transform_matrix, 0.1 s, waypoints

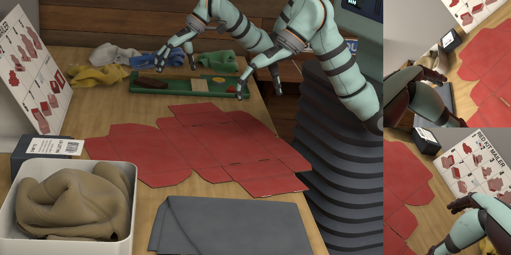R 452 -272 145, 0 0 -100, 100 0 0, 81, tips 13 -10 103, 18 89 104, 3 89 105. L 394 95 205, 0 0 -100, -100 0 0, 81, tips 13 10 103, 18 -89 104, 3 -89 105. Base. Camera 1007 1170 645, -36 -84 -40, -93 36 7
right matrix: 0.000 1.000 -0.001 0.452 1.000 0.000 0.001 -0.272 0.001 -0.001 -1.000 0.145; gripper: 0.081; thumb: 0.013 -0.010 0.103; index: 0.018 0.089 0.104; middle: 0.003 0.089 0.105
left matrix: 0.000 -1.000 -0.001 0.394 -1.000 0.000 0.001 0.095 -0.001 0.001 -1.000 0.205; gripper: 0.081; thumb: 0.013 0.010 0.103; index: 0.018 -0.089 0.104; middle: 0.003 -0.089 0.105
base: 0.000 0.000 0.000

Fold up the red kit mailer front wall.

stay
